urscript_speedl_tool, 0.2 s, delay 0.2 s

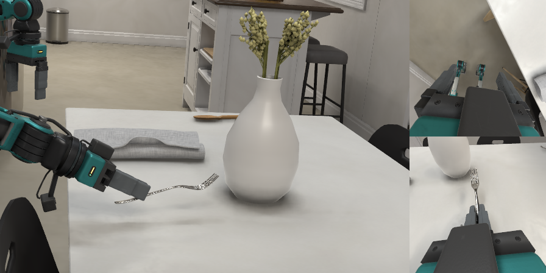R -78 427 1125, 85 45 28, 37 -11 -92, 9. L -423 404 1707, 0 100 0, 82 0 -57, 94. Camera 1232, 2 27 96, 100 -8 0

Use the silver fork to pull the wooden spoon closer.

speedl(in_tool([0.025, -0.045, -0.020, 0.17, 0.14, -0.31]), a=5) # right
rq_move(255) # right
speedl(in_tool([0.000, 0.000, 0.000, 0.00, 0.00, 0.00]), a=5) # left
rq_move(0) # left
